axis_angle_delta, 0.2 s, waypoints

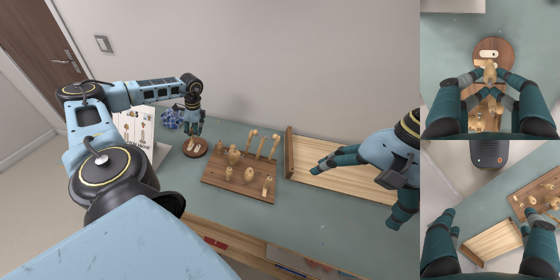R 411 7 325, 0 0 -100, 0 100 0, 112, tips 19 -66 131, 19 66 131, -19 66 131, -19 -66 131. L 372 511 126, -1 -1 -100, 83 55 -1, 17, tips 19 16 131, 19 -17 131, -19 -7 128, -19 7 128. Base. Head 52 46. Camera 103 66 607, 43 55 -72, 78 -62 0

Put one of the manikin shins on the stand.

right position: 0.0 0.0 0.0
left position: 0.1 1.4 -0.8; rotation: 0.97 -0.21 0.08 0.3; gripper: 0.2; thumb: 0.0 -0.7 -0.3; index: 0.0 1.1 -0.4; middle: 0.0 0.1 0.0; ring: 0.0 -0.1 0.0
base: 0.0 0.0 0.0
head: -0.1 0.0
